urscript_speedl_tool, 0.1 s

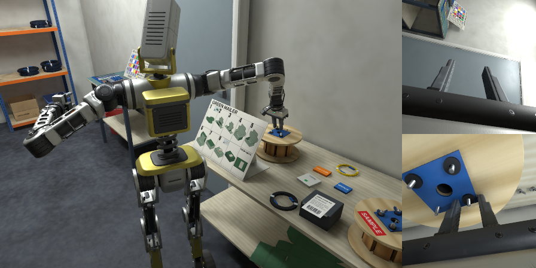R 407 682 1402, 19 97 15, -61 0 79, 32. L -685 491 1387, 7 0 100, 0 -100 0, 50. Base. Camera 1620, -1 46 89, 100 2 0

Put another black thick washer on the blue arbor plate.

speedl(in_tool([-0.023, 0.016, -0.050, 0.00, 0.00, 0.00]), a=5) # right
rq_move(182) # right
speedl(in_tool([0.000, 0.000, 0.000, 0.00, 0.00, 0.00]), a=5) # left
rq_move(139) # left
set_base([0.000, 0.000, 0.00])
